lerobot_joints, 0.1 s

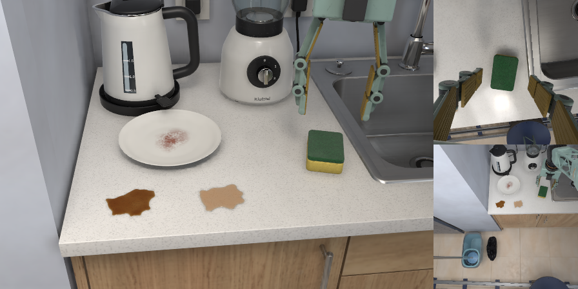R joints -7 55 73 0 53 23, 980 112 116, 0 0 -100, -28 -96 0, 96. Torso joints 244. Camera 264 406 530, 82 -10 -56, -11 -99 1
{"j1.pos": -6.7, "j2.pos": 54.6, "j3.pos": 72.6, "j4.pos": 0.2, "j5.pos": 53.0, "j6.pos": 22.9, "grip.pos": 55, "t1.pos": 244.1}

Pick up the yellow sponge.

{"j1.pos": -6.7, "j2.pos": 54.6, "j3.pos": 72.7, "j4.pos": 0.2, "j5.pos": 52.8, "j6.pos": 22.9, "grip.pos": 55, "t1.pos": 244.0}
